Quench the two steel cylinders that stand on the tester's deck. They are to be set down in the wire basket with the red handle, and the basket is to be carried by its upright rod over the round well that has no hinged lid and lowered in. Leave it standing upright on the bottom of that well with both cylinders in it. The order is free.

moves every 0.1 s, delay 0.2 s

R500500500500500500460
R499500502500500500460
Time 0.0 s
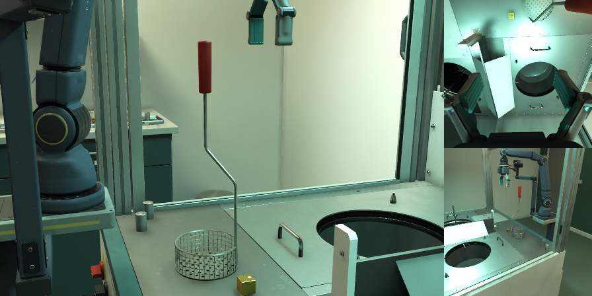C513 R522504450500600500466500594096e448458454

R498500506500500500460
R496500511500500501500
R494501516500500502500
R492503522499499502460
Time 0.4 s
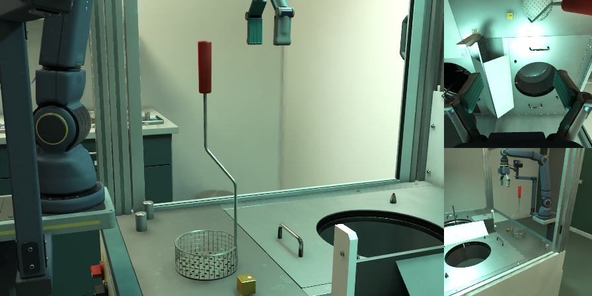C513 R521504453499600500466500594093e447457454

R491505528499499503463
R489506532499499504500
R487509535499499504500
R487511535499499505500
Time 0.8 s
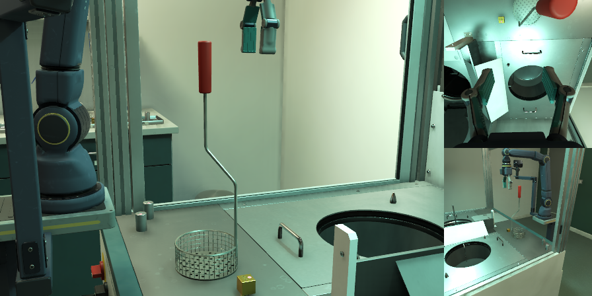C513 R516506465495600498465500594060e446457456

R487513535499499506500
R488515536498499506500
R489516536498499506500
R488518535498499506500
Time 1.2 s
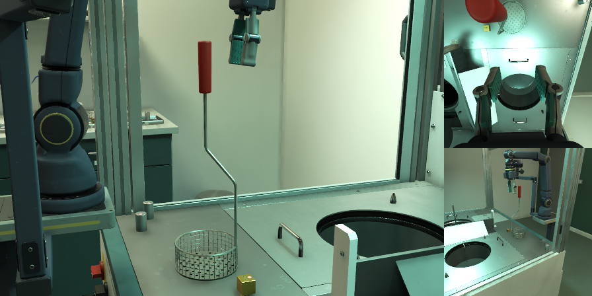C513 R510512481487599495463500593049e447458458

R486519533498499507500
R485520530498499508500
R485523527498500508500
R484526525497500508500
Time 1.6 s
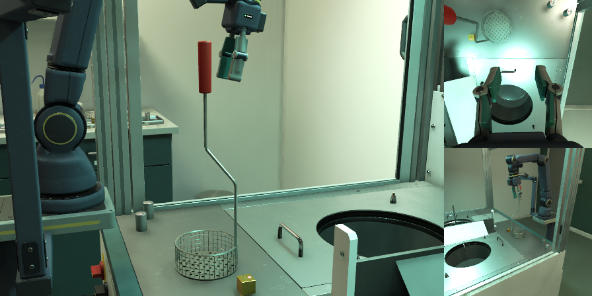C513 R504520495477597490462500592049e454459462

R484527523497499508500
R484528521498499508500
R483529519498499509500
R483530518497499509500
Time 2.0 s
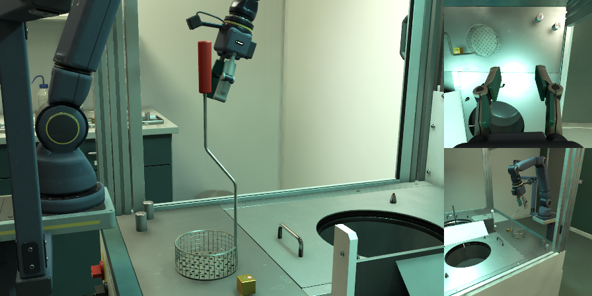C513 R496532505465592485461500592049e461462468

R483531516497500508500
R483533513497500508500
R483534511497499508500
R482535509497499508500
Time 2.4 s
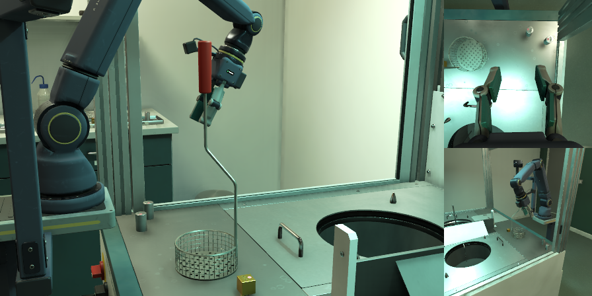C513 R489547512453586479460500592049e468467475

R482535506497500507500
R482535504498499507500
R482534502498499507500
R481532500498500506500
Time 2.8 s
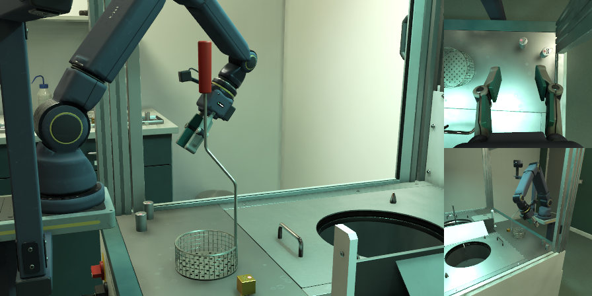C513 R480563515444579474459500591049e476474482

R482531499498500505500
R484527499498500504500
R486523498499500504500
R489518497499500503500
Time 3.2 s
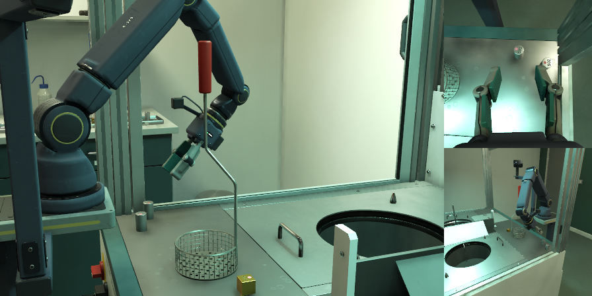C513 R472576515437572471458500591049e482481487

R492514497499500502500
R494510497
R497507498
R499504500500499500500
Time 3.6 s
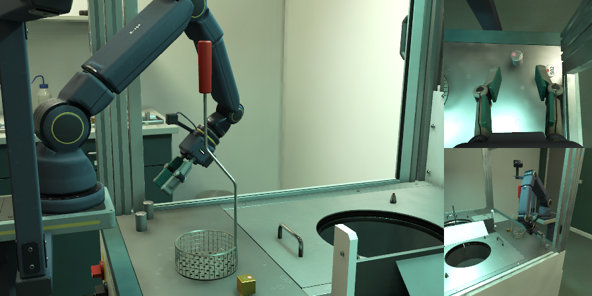C513 R468583513435569470458500591049e484485490

hold
R500500500500500500500
hold
hold
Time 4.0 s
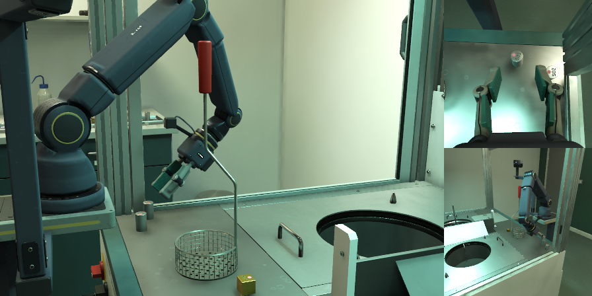C513 R468584513435569469458500591049e485485490

R499501499
R497504498
R494508497500500501500
R491512496
R488516495500500501500
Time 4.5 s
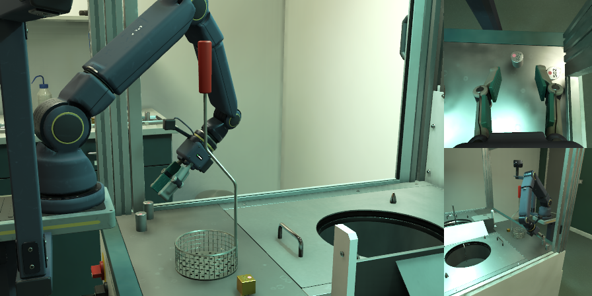C513 R466586512434569469458500591049e485486490

R487518494499500501500
R487518494499500501500
R487516494
R489513494500500501500
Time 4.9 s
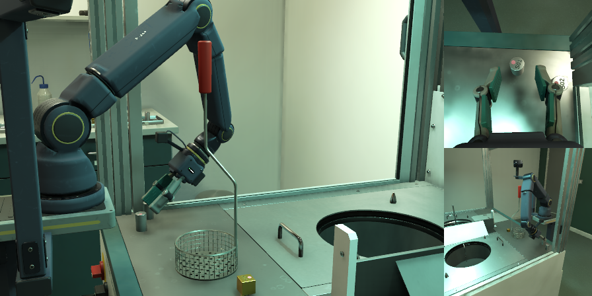C513 R461594510433567469458500591049e487490493

R492510496
R495508497
R497505498
R498503499
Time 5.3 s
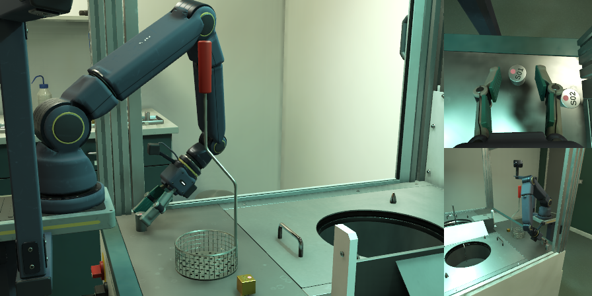C513 R457599508432567469458500591049e488493494

hold
hold
R500499500500500500460
R500499500500500500460
R500500500500500500460
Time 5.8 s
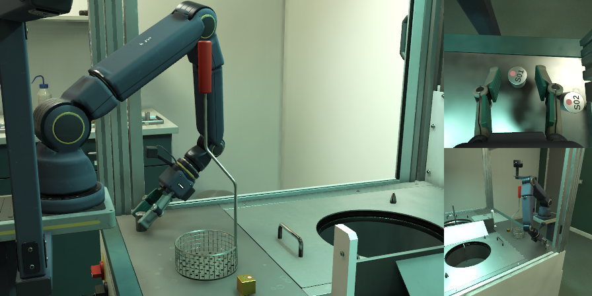C513 R456599508433567469458500591049e488493495

hold
R500500500500500500460
R500500500500500500460
hold
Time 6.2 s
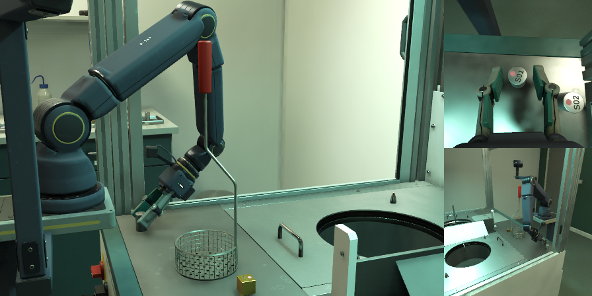C513 R456599508433567469458500591036e488493495

hold
hold
hold
hold
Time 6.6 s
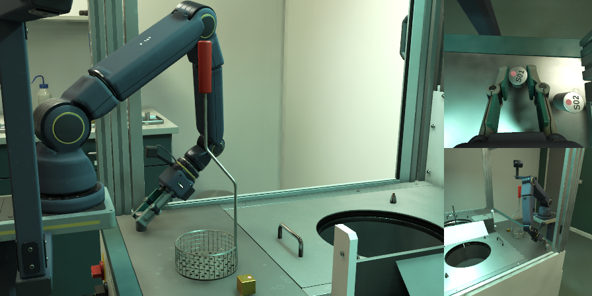C513 R456599508433567469458500591024e488493495

hold
R501497499
R502493499
R503487498500499500500
R504483496500497500500
R510480492499494500500
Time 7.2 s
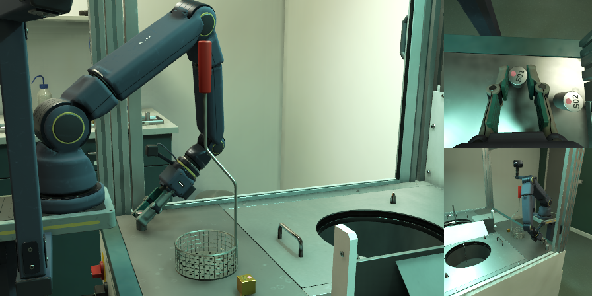C513 R457597507433567469458500591024e487491493

R517478489499490501500
R522481485500487501500
R524486482500485500500
R526489481500484500500
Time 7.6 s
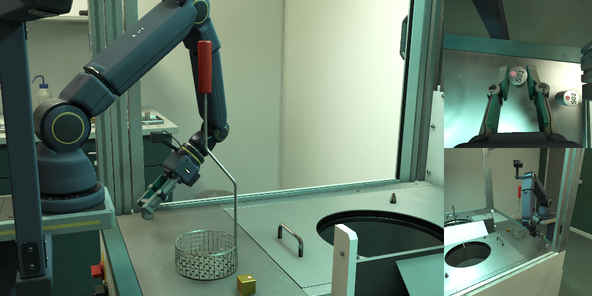C513 R463588503437567461447500585024e485485490

R526491480499484500500
R526493479499484500500e502499494
R525495479500484500500
R525497479500484500500
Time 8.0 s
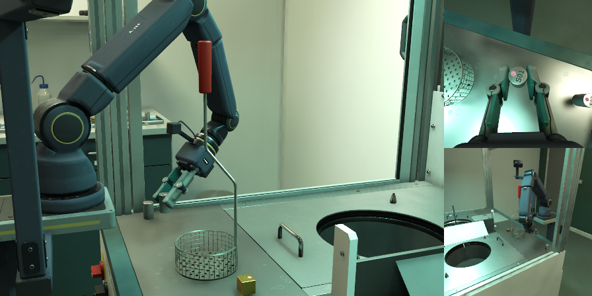C513 R475584495448567447429500570024e484484487

R525498478500484500500
R526499477500484500500
R527501475500484500500
R525502474499486499500
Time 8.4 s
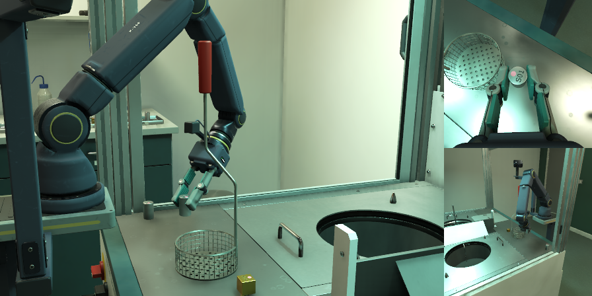C513 R486582485462567436414499551024e485483485

R522502475499487499500
R514504478500490500500
R505507480500493500500
R499507484500495500500
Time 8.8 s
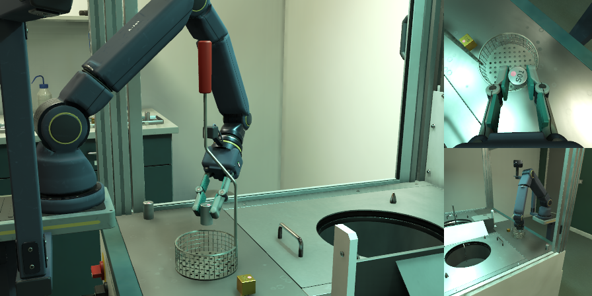C513 R497583474476567429405500532024e486482483

R496506489
R496505493
R497503496
R498501498
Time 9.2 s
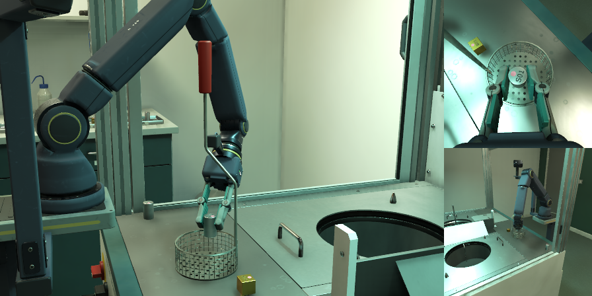C513 R497586468480567428403500526024e486482482

hold
hold
R500502500
R500504500
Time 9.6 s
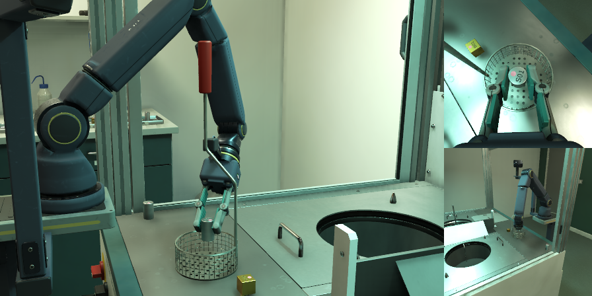C513 R496587467480567428404500526024e486482482

R499507498
R499510496
R498512493
R497512491
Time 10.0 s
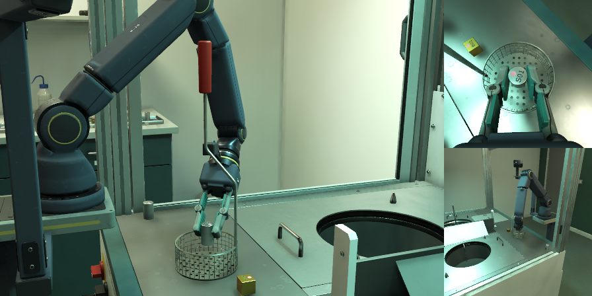C513 R496590466480566428404500526024e488484482

R497510489
R496508489
R497507491
R498507493
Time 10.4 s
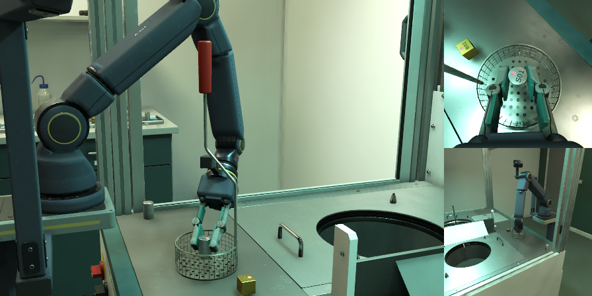C513 R494595461480567428404500526024e490487482

R499507496
R499505498
R500504499
hold
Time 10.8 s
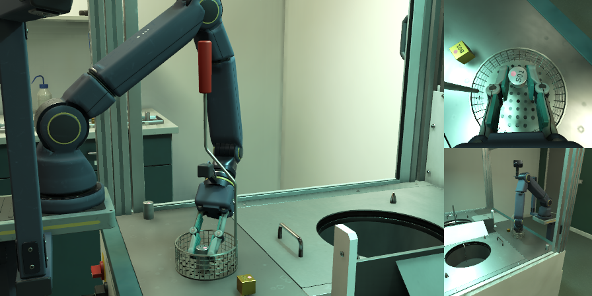C513 R494598459480567428404500526024e492489483

R500501500
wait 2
R500502500501499500515
R500502500501499500514
R500502500500500500500
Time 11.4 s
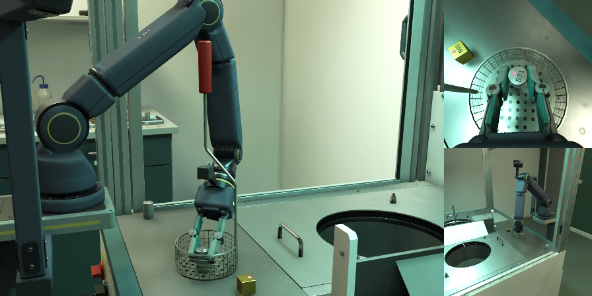C513 R494598459480567428403500526024e492489483

hold
hold
hold
hold
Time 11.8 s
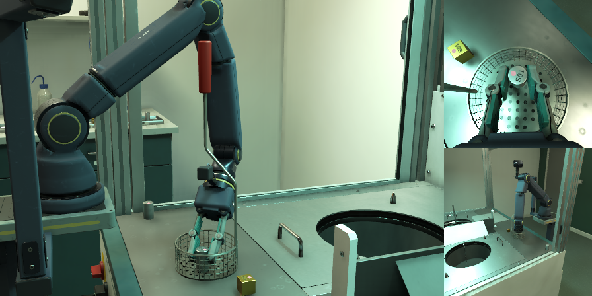C513 R494599459480567428403500526032e492489483

hold
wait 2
R501499502
R501498504
R502495508
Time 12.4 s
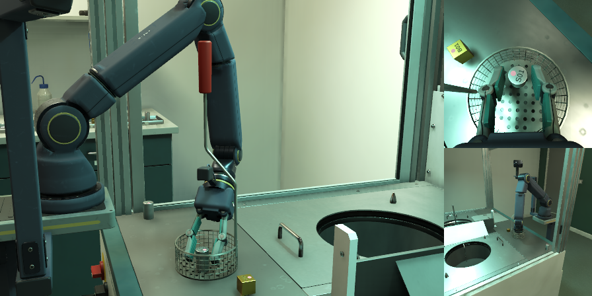C513 R494599459480567428403500526038e492489483

R504493511
R505490512
R505487513
R505482514501502500500
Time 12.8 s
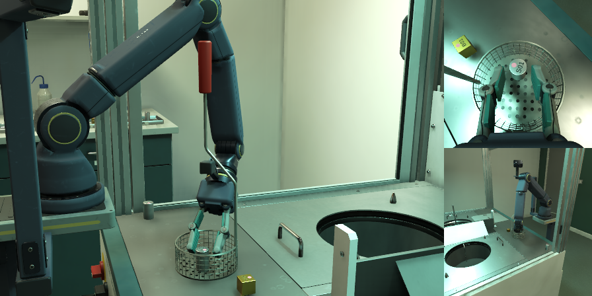C513 R495595463480567428403500526038e490487484

R505478515502504499500
R500479518502507499500
R494483522502511499500
R491487524501515500500
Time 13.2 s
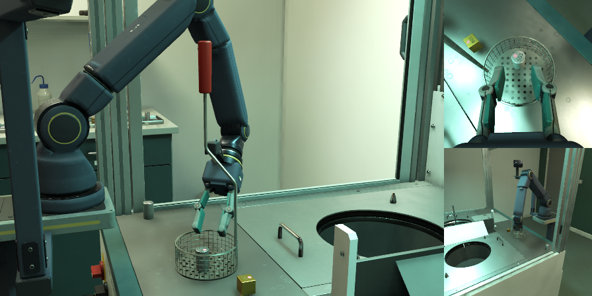C513 R496587471477569431405500532038e486482482

R492490523501516500500
R492493520502517499500
R491494519502518499500
R492495518501517499500
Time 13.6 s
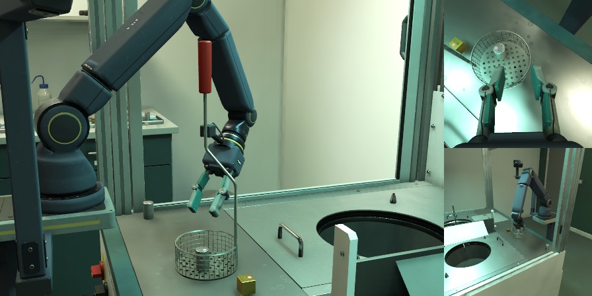C513 R492582481462571440415500553038e485481481

R493497518501517499500
R493498518501517499500
R494498518501517499500
R493499517501517500500
